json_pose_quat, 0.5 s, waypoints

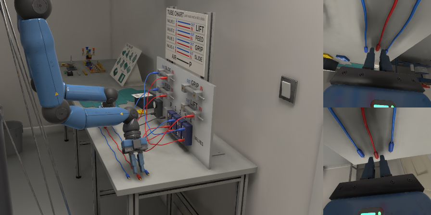R 423 -226 34, 1 -55 -83, 100 2 0, 18. L 414 337 34, -1 56 -83, -100 -2 -1, 19. Base. Camera 29 -1515 734, 34 89 -31, 94 -35 2
{"right": {"position": [0.423, -0.226, 0.034], "rotation": [0.205, 0.669, 0.685, -0.202], "gripper": 0.018}, "left": {"position": [0.414, 0.337, 0.034], "rotation": [0.205, -0.685, 0.668, 0.206], "gripper": 0.019}, "base": [0.000, 0.000, 0.000]}

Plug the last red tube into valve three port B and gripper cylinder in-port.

{"right": {"position": [0.423, -0.228, 0.016], "rotation": [0.212, 0.666, 0.684, -0.211]}, "left": {"position": [0.413, 0.339, 0.017], "rotation": [0.214, -0.680, 0.668, 0.217]}}
